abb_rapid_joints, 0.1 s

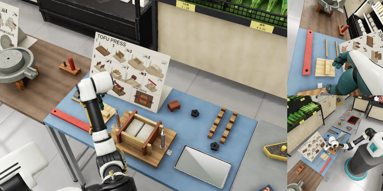R joints 40 2 96 7 -104 -6, 569 -227 192, -10 -2 -99, 98 15 -11, 50, tips 15 14 125, 23 80 125, 6 80 125, -10 40 66, -21 39 60. Torso joints 357. Base. Camera -306 -169 1228, 62 -19 -76, -34 -94 -4
MoveAbsJ [40.4,1.9,96.0,6.5,-103.9,-6.2], vmax, fine, tool0;
g_MoveTo 50.5;
Set_thumb [14.8,14.2,124.6];
Set_index [23.5,79.6,125.4];
Set_middle [6.2,79.7,125.3];
Set_ring [-9.7,40.1,66.0];
Set_little [-21.2,38.9,59.5];
Set_torso [357.0];
Set_base [0.0,0.0,0.0];

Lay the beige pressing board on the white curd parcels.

MoveAbsJ [40.2,-1.4,91.9,-4.4,-98.0,3.8], vmax, fine, tool0;
g_MoveTo 50.6;
Set_thumb [14.9,14.1,124.6];
Set_little [-21.1,39.3,59.2];
